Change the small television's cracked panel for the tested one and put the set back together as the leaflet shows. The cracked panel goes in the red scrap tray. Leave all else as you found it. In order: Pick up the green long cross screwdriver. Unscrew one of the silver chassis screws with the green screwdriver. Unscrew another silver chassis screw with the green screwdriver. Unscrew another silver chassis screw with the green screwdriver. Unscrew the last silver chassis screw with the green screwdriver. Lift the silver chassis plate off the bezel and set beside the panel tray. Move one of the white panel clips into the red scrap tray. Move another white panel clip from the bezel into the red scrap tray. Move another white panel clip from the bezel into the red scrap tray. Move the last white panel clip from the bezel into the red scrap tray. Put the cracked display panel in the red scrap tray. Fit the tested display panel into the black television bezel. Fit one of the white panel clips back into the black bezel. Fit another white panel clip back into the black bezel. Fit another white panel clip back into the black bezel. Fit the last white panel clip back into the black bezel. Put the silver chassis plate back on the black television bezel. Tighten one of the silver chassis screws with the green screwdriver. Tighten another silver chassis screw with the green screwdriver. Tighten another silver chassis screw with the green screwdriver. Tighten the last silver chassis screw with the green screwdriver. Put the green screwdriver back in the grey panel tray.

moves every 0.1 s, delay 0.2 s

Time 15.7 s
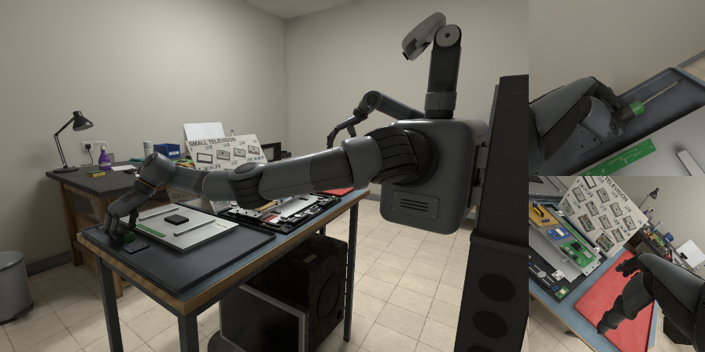C512 R582533557499600500411499546096t517487622i529606623m506607625r482607621e682523531 L392582449484598513563500577025t517474623i525433625m506432625r486437622e490537409

R500491500e500491500 L500491500e500487502
R500485500e500485500 L500484500r500505498e500483501
R501480500e500480500 L501479499e500479501
R501475500e500476500 L500473499e499476500
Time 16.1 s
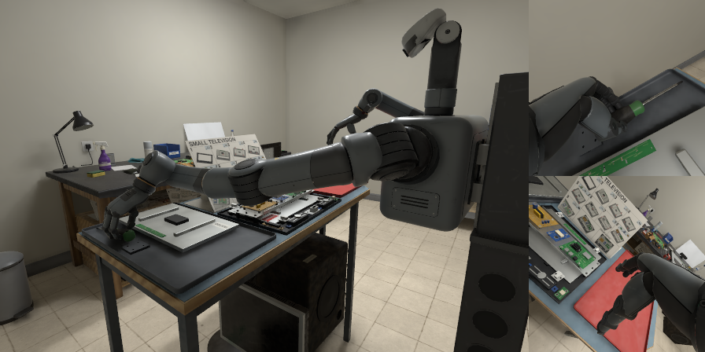C512 R582531557499600500411499546096t517487622i529606623m506607625r482607621e682521531 L392580449484598513563500577024t517474623i525433625m506432625r486438621e490534410

R501470499e499473501 L500470500500500500500e499474500
R500474499e499475501 L500474500e499475500
R500478500e500478500 L500478500e500478500
R500480500e500480500 L500479500e500480500
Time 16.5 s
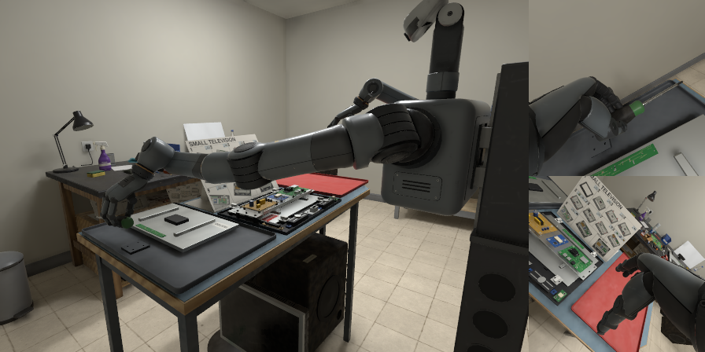C512 R583520557499600500411499546096t517487622i529606623m506607625r482607621e682511532 L392569449484598513563500577024t517474623i525433625m506432625r486438621e490524410

R500480500e500480500 L501479500e500480500
R500478500e500478500 L501477500e500479500
R500478500e500478500 L500478500e500478500
R501479499e500479500 L500479500e500478500
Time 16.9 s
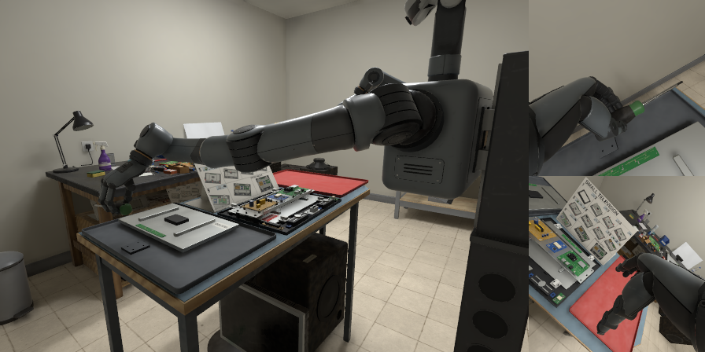C512 R582511557499600500411500546096t517487622i529606623m506607625r482607621e682502532 L392559449485598513563500578024t517474623i525433625m506432625r486438621e490515410

R501479500e500480500 L500479499e500479500
R500478500e500478500 L500478500e500478500
R500479500e500478500 L501478500e500478500
R500482500e501480499 L500481500e500479500
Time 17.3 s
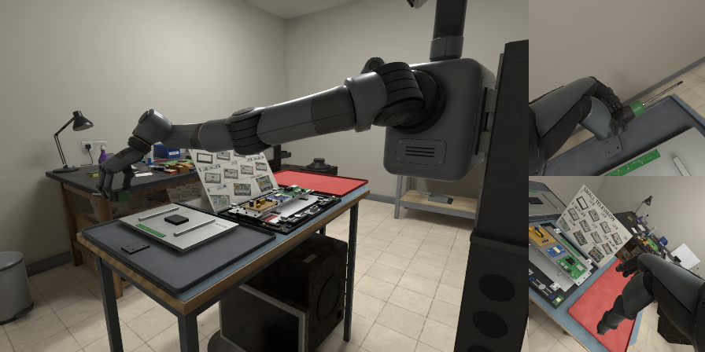C512 R583501557499600500411499546096t517487622i529606623m506607625r482607621e682492532 L392550449485598513563500577024t517474623i525433625m506432625r486438621e490505410

R500488499e501485499 L500487499e501483501
R500494499 L500493500e500491501
hold
hold
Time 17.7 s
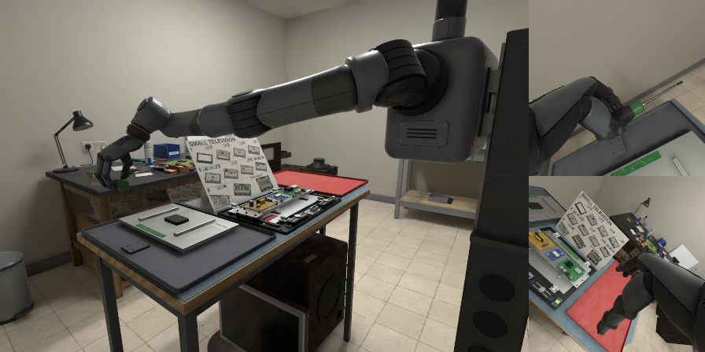C512 R582494557499600500411499546096t517487622i529606623m506607625r482607621e682484531 L392542449485598513563500577024t517474623i525433625m506432625r486438621e490496410

hold
R501499500
hold
L504498501498502501500t505465485r500504499
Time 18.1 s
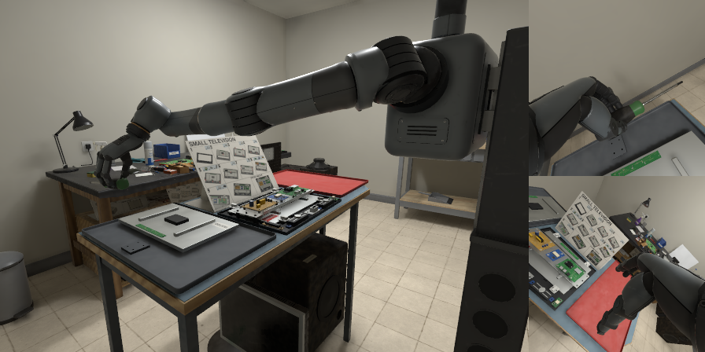C512 R582493557499600500411499546096t517487622i529606623m506607625r482607621e682483531 L392542449485598513563500577024t517474623i525433625m506432625r486438621e490496410

L509496503496505502500
L514494505493508502500
L519492505491511503500
L522492506490513504500
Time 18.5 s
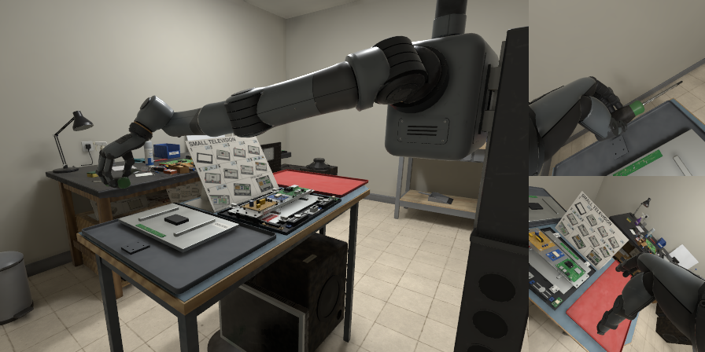C512 R582493557499600500411499546096t517487622i529606623m506607625r482607621e682483531 L393541450484598511566503575024t517474623i525433625m506432625r486438621e490497407

L521492507490513504500
L521492507490513504500
L521490507489513504500
L521491507489512503500
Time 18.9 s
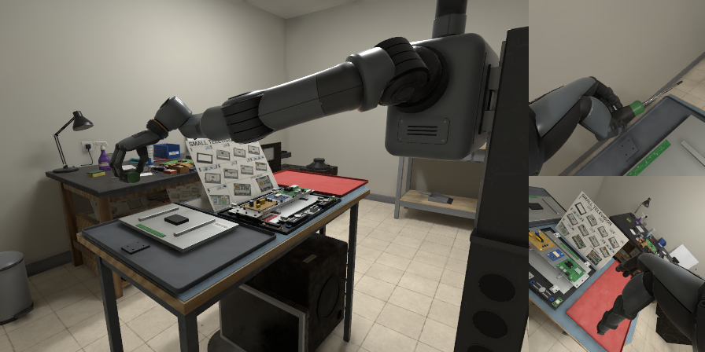C512 R582493557499600500411499546096t517487622i529606623m506607625r482607621e682483531 L402538452479598499578517561024t517474623i525433625m506432625r486438621e490499397

L521492507490512503500
L521493508490513504500
L521493508490513504500e499494489
L521493508490512504500e499493490
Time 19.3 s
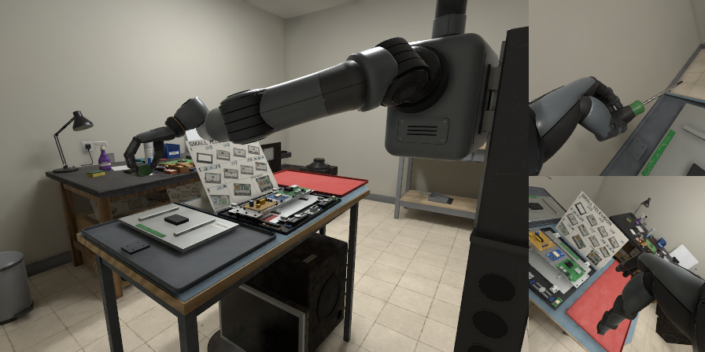C512 R582493557499600500411499546096t517487622i529606623m506607625r482607621e682483531 L411534455472595488586530541024t517474623i525433625m506432625r486438621e490498390

L520491508490512504500e499493491
L521492508490513503500
L521492507489513503500
L521493507489512504500
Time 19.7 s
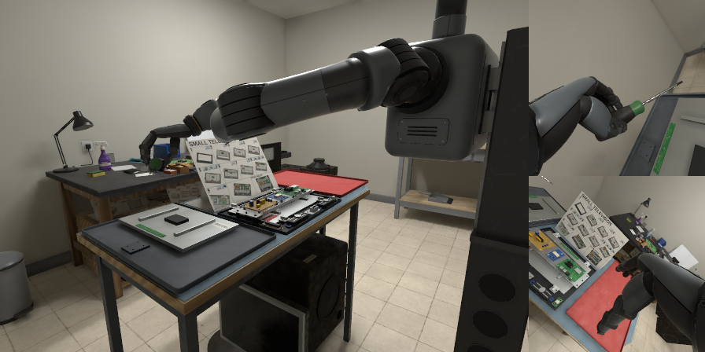C512 R582493557499600500411499546096t517487622i529606623m506607625r482607621e682484531 L420531458462590480589541518024t517474623i525433625m506432625r486438621e489496385

L522494508490512504500
L521495508490513504500
L521497507490513504500
L522498506490512504500
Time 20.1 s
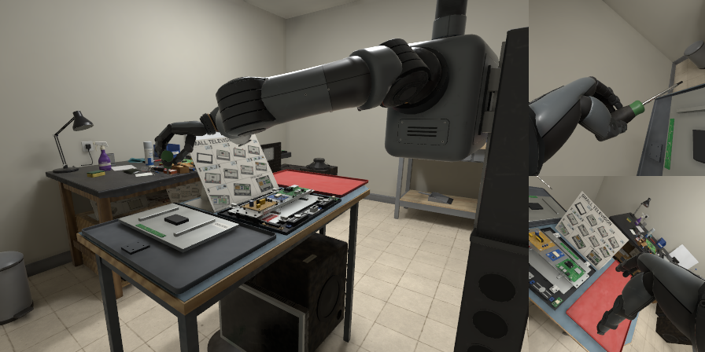C512 R582493557499600500411499546096t517487622i529606623m506607625r482607621e682484531 L429528461453584474588547494024t517474623i525433625m506432625r486438621e489494382

L522498506490512504500
L522498506489513503500
L521497507489513503500
L521497507490512504500e500492496
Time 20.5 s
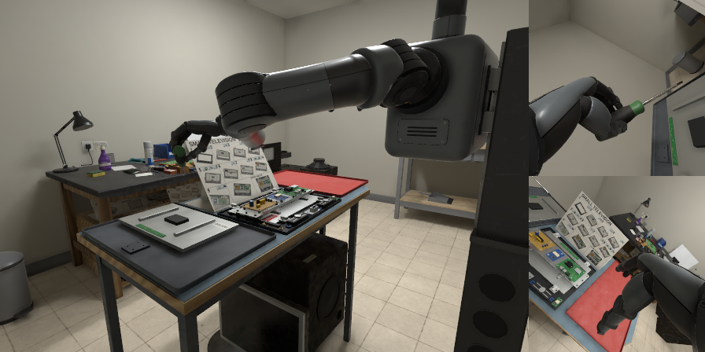C512 R582493557499600500411499546096t517487622i529606623m506607625r482607621e682484531 L438526464442576472581550469024t517474623i525433625m506432625r486438621e490493379

L522499506490512504500
L522500506490513504500
L522501506490513504500
L522502506490512504500
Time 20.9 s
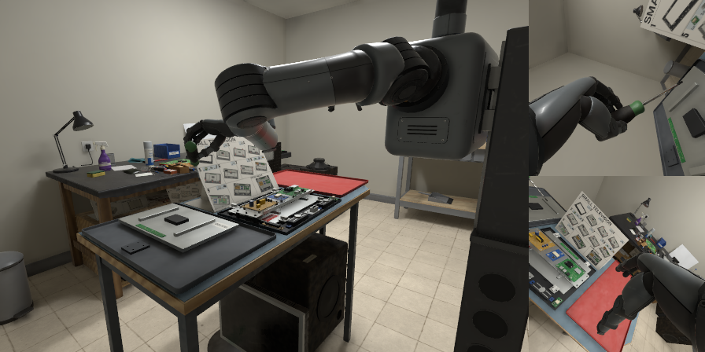C512 R582493557499600500411499546096t517487622i529606623m506607625r482607621e682483531 L447525466432568472570547447024t517474623i525433625m506432625r486438621e490490378

L521503506490512504500
L520503506490513503500
L521503504490513503500
L522503504490513504500
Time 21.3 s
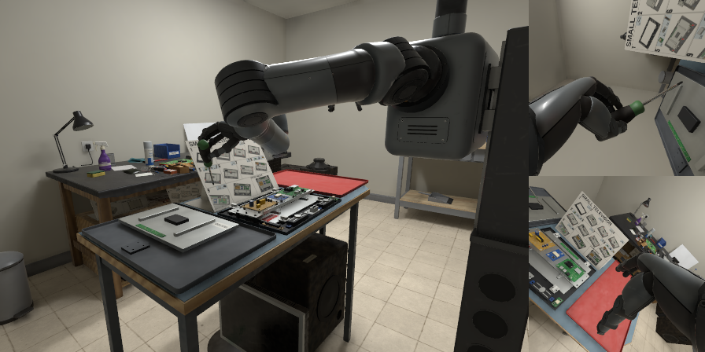C512 R582493557499600500411499546096t517487622i529606623m506607625r482607621e682483531 L456526469423559476555541427024t517474623i525433625m506432625r486438621e490489376

L521504505489513504500
L521504506489512504500
L522504506490512504500t505465486m500514494e499496501
L522505506490513504500
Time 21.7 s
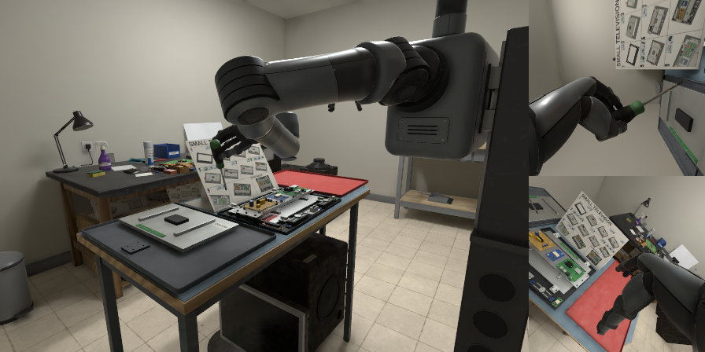C512 R583493557499600500411499546096t517487622i529606623m506607625r482607621e682483531 L465527471416551483537531412024t517474623i525433625m506432625r486438621e491488374

L520505505490513504500
L520505504490512504500
L520505505490512503500
L520504506490513503500
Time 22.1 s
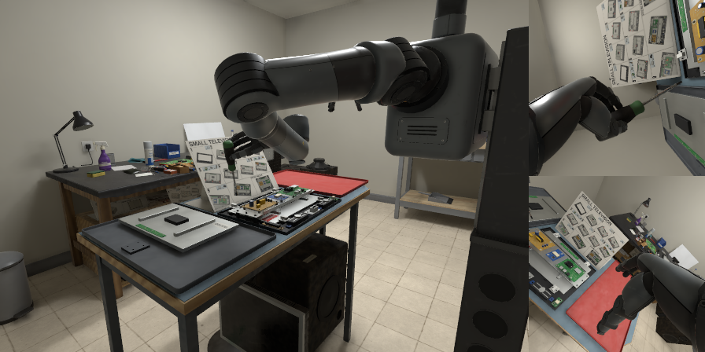C512 R582493557499600500411499546096t517487622i529606623m506607625r482607621e682483531 L474528475410543492517518403024t517474623i525433625m506433625r486438621e490487374

L520504505489513504500
L519504504490512504500
L518504505491511503500
L514503504493509502500
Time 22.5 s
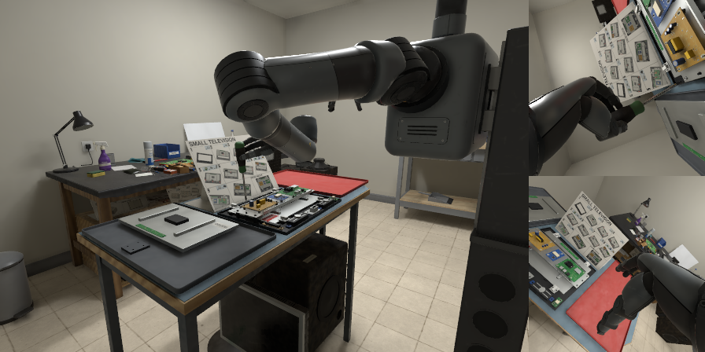C512 R582493557499600500411499546096t517487622i529606623m506607625r482607621e682483531 L482530477407538503498502400024t517474623i525433625m506433625r486438621e490486374

L511502503495507502500
L506501501497504501500
L503501500
hold
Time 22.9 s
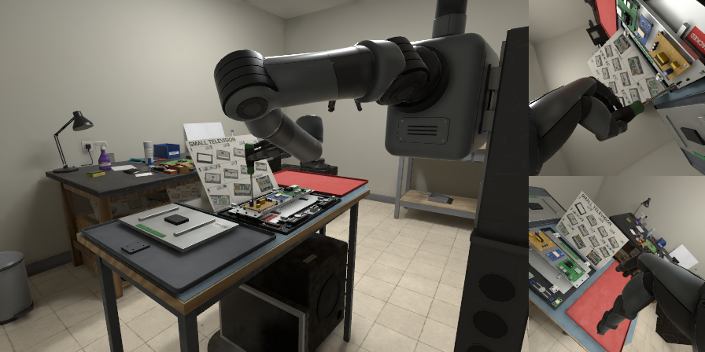C512 R582493557499600500411499546096t517487622i529606623m506607625r482607621e682483531 L489531479407534512484491402024t517474623i525433625m506433625r486438621e490486375

hold
L500500499500504500500
L501501497500509501500
L501502496500513501500
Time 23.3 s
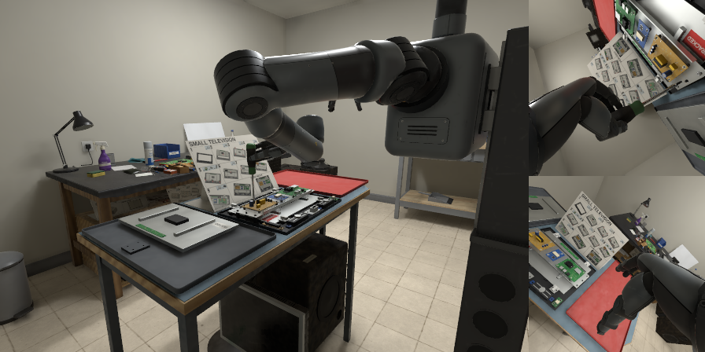C512 R582493557499600500411499546096t517487622i529606623m506607625r482607621e682483531 L490532479407535514482490402024t517474623i525433625m506433625r486438621e490486375

L501502495501516500500
L499502495501517500500
L499502496500517501500
L499502497500518501500
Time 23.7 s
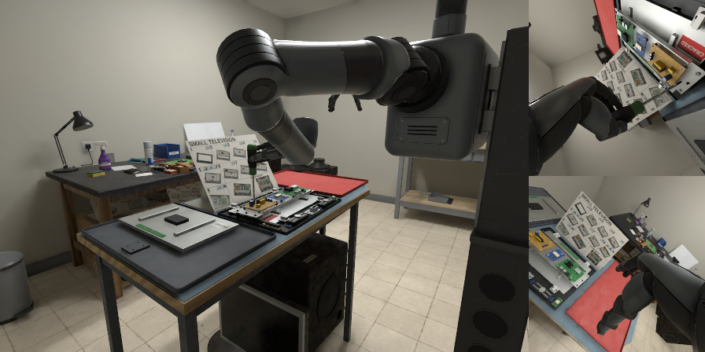C512 R582493557499600500411499546096t517487622i529606623m506607625r482607621e682483531 L490533479412533533462490408024t518474623i525433625m506433625r486438621e493481366

L500502496501518500500
L499502496501517500500t503465485
L499502496500517500500e507487491
L500503496500515500500e505487496
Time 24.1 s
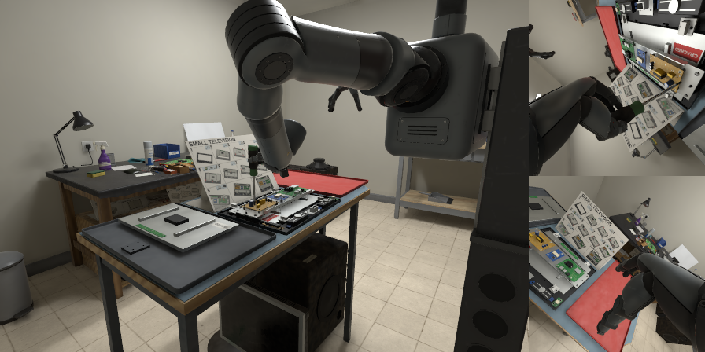C512 R582493557499600500411499546096t517487622i529606623m506607625r482607621e682483531 L490533478423532555440491421024t518474623i525434625m506433624r486438621e498474357

L498504497500512500500e502488499
L497503498499511500500
L495501498499511500500
L495502498499513500500
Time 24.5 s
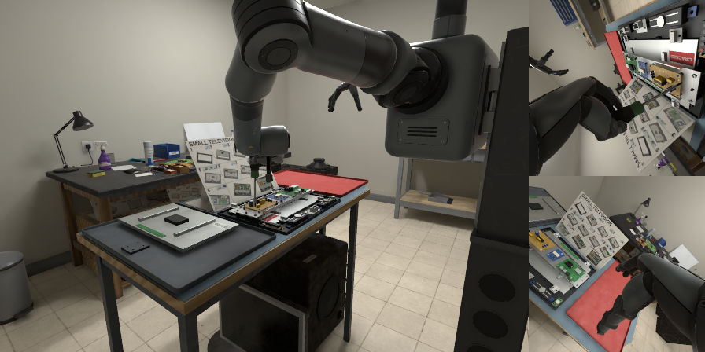C512 R582493557499600500411499546096t517487622i529606623m506607625r482607621e682484531 L491535477436531570424490435024t517474623i525434625m506433624r486438621e500469355

L497502498500516500500
L498502497499517499500e497488510
L498503497499517499500e496490512
L498502498499517500500e494493513
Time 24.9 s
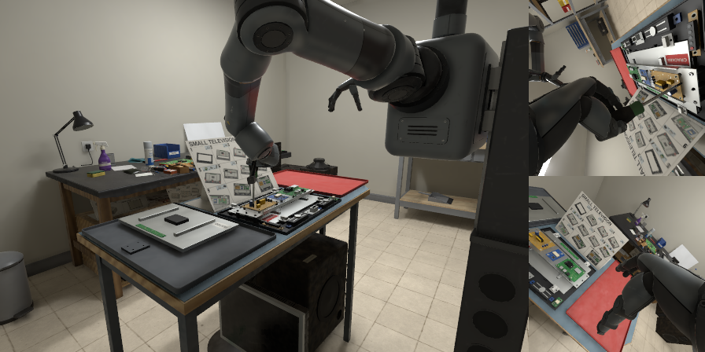C512 R583493557499600500411499546096t517487622i529606623m506607625r482607621e682483531 L490536476452530583412490453023t517473623i525434624m506433624r486438621e500463357

L497503498499517500500e492494516
L497503499499517500500e490492523
L496503499500517500500e490491527
L496501500500517500500e490492529
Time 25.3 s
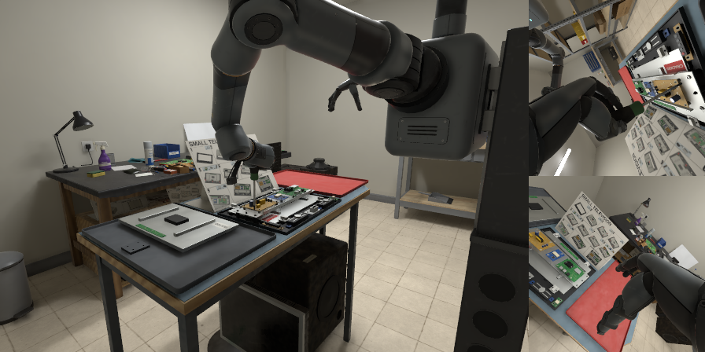C512 R583493557499600500411499546096t517487622i529606623m506607625r482607621e682483531 L489537476475532592403490478023t517473623i525434624m506433624r486438621e497459363

L496501500500517500500e490494530
L496502500500518500500e491497532
L496503501500518500500e492499533
L497503501500517500500e493500533
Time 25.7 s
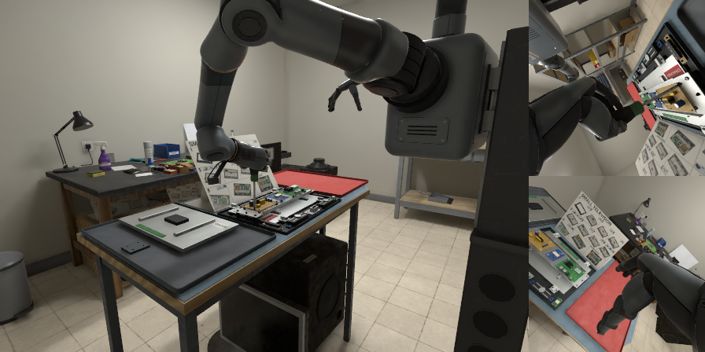C512 R582493557499600500411499546096t517487622i529606623m506607625r482607621e682483531 L489538476501532595401490504023t517473623i525434624m506433624r486438621e493456375

L497502502500516500500e494501533
L497503502500515500500e496503532
L498503501500513500500e498504528
L499501501501510500500e499503521
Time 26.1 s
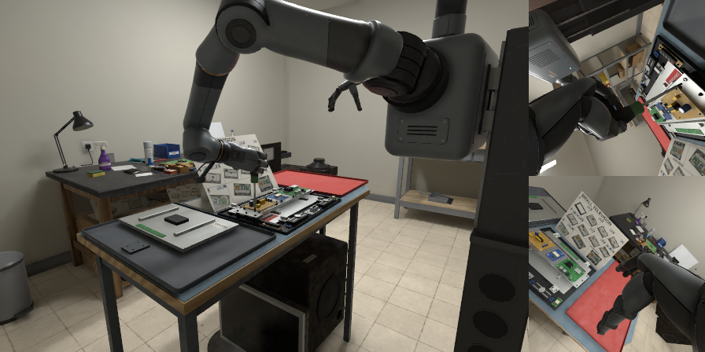C512 R582493557499600500411499546096t517487622i529606623m506607625r482607621e682483531 L488539476525532591405490529023t517473623i525434624m506433624r486438621e490456389

L499500501501506500500
L499500500500503500500
L500500500
hold
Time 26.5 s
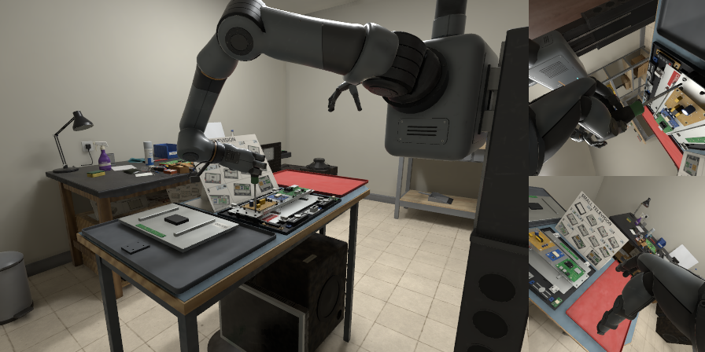C512 R582493557499600500411499546096t517487622i529606623m506607625r482607621e682483531 L488540476537531587410490542023t517473623i525434624m506433624r486438621e489457399

hold
L500501499500498500500
L500502497499496499500
L500502497499496499500
L499501498499496499500
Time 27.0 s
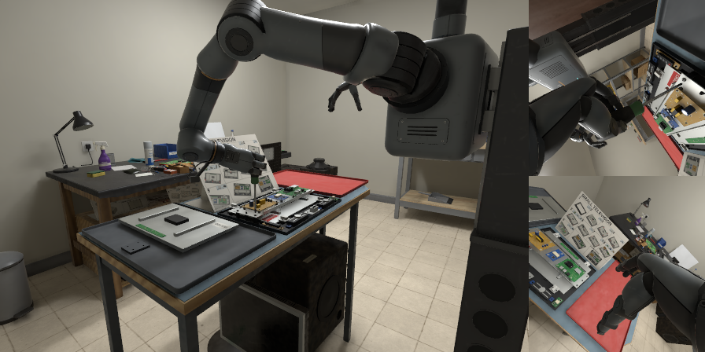C512 R582493557499600500411499546096t517487622i529606623m506607625r482607621e682483531 L488540476536532588409490541023t517473623i525434624m506433624r486438621e489458399

hold
hold
hold
L500501500500499500500
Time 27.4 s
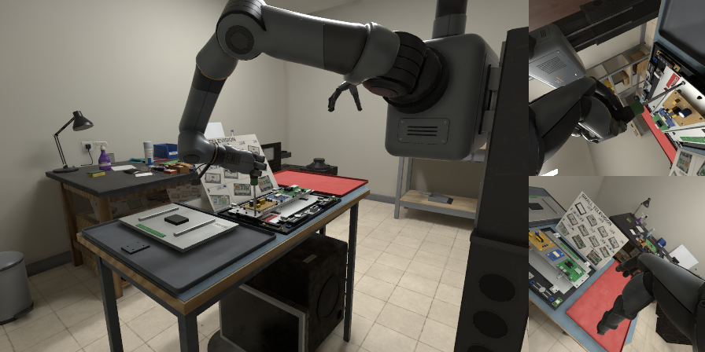C512 R582493557499600500411499546096t517487622i529606623m506607625r482607621e682483531 L487541475532532589407492536023t517473623i525434624m506433624r486438621e489457397

L500503500500498500500
L501503500500498500500
L501503501500498500500
Lt505466486m500515494
L499502500500499500500
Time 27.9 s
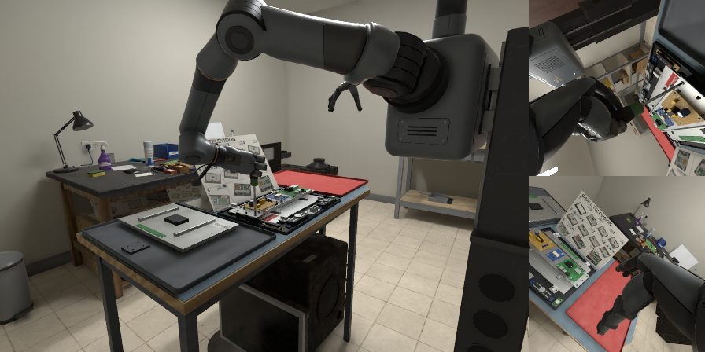C512 R583493557499600500411499546096t517487622i529606623m506607625r482607621e682483531 L488541476530532590406492535023t516473623i525434624m506433624r486438621e489458397

hold
hold
L500502499500497500500
L500502499500494500500
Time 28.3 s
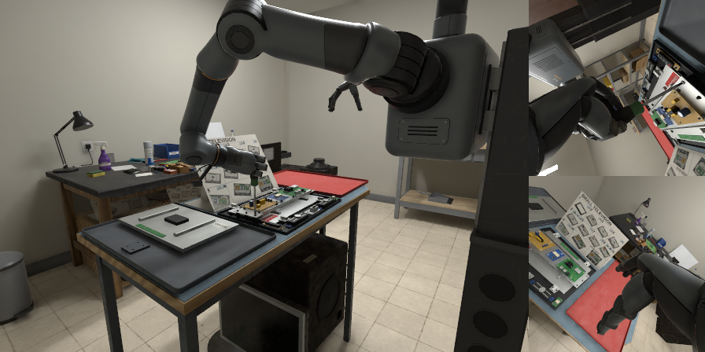C512 R583493557499600500411499546096t517487622i529606623m506607625r482607621e682483531 L488541476529532590406492533023t516473623i525434624m506433624r486438621e489458396

L501502499500491500500
L502502499500489500500
L503502499500488500500
L503502499500488500500
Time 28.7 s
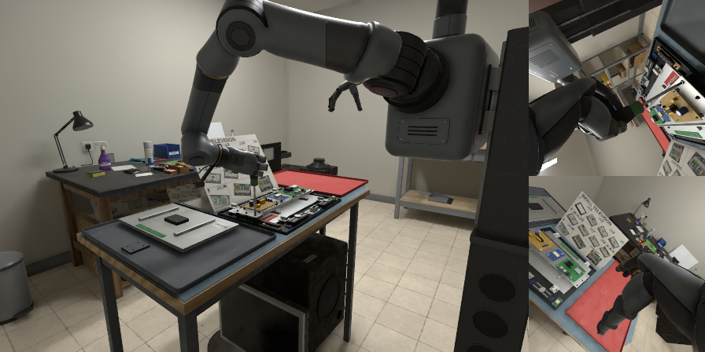C512 R583493557499600500411499546096t517487622i529606623m506607625r482607621e682483531 L488541476522532592404493525023t517473623i525434624m506433624r486438621e489456393

L502502500499488500500
L502502500499488500500
L502502499500488500500
L502502499500488500500
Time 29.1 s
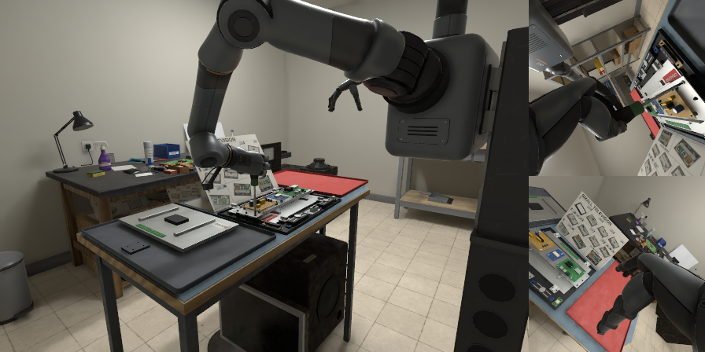C512 R583493557499600500411499546096t517487622i529606623m506607625r482607621e682483531 L488541476505532595401493508023t517474623i525434624m506433624r486438621e491454386

L502502499500489500500
L502502500500490500500
L501502500500492500500
L500502499500494500500
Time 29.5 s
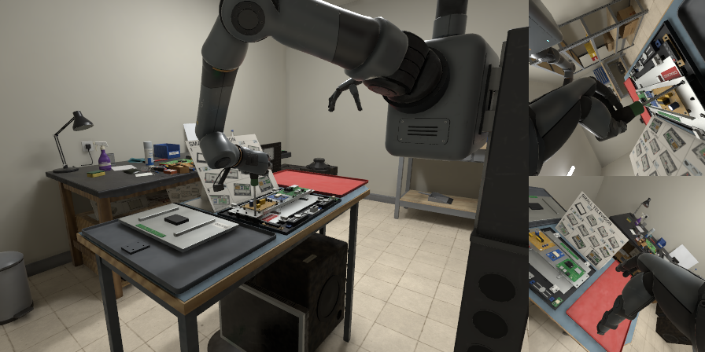C512 R583493557499600500411499546096t517487622i529606623m506607625r482607621e682483531 L489541476489532594401493490023t517474623i525434624m506433624r486438621e492453379

hold
hold
hold
L500501500500496500500
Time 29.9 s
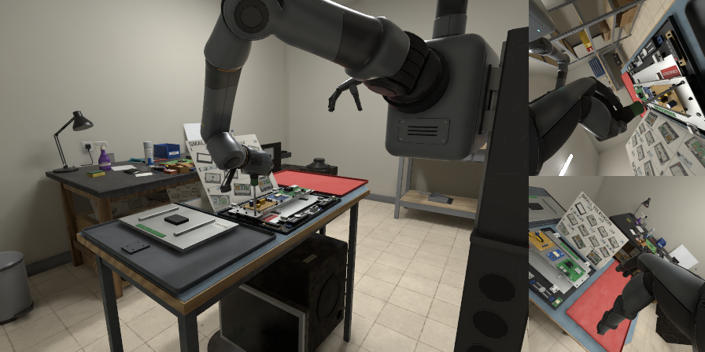C512 R583493557499600500411499546096t517487622i529606623m506607625r482607621e682483531 L489541475480532593402492482023t517474623i525434624m506433624r486438621e493453376

L501501500500491500500
L503501501500486500500
L503501501500483500500
L504501501500482500500
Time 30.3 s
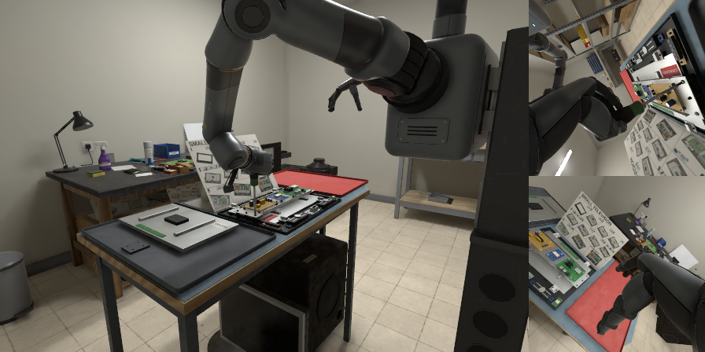C512 R583493557499600500411499546096t517487622i529606623m506607625r482607621e682483531 L489541475475532591403493476023t517474623i525434624m506433624r486438621e494454374

L504501501500481500500e505517478
L503501501500482500500
L504501501501482500500
L504501503501482500500
